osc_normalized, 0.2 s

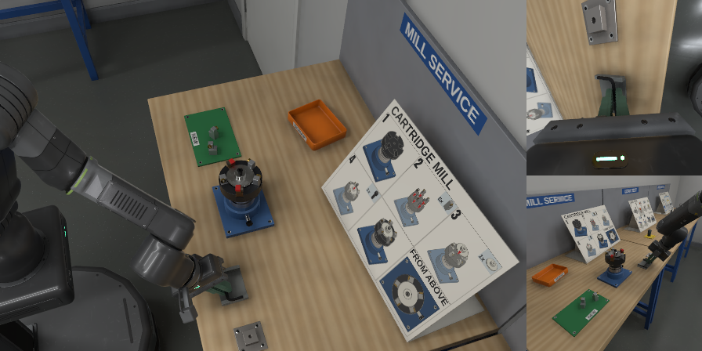R 515 -273 25, 50 -2 -87, -87 4 -50, 6. Camera 462 -712 1025, 19 56 -80, 95 -32 0

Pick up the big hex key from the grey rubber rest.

[0.000, 0.000, 0.000, 0.000, 0.000, 0.000, 1.00]
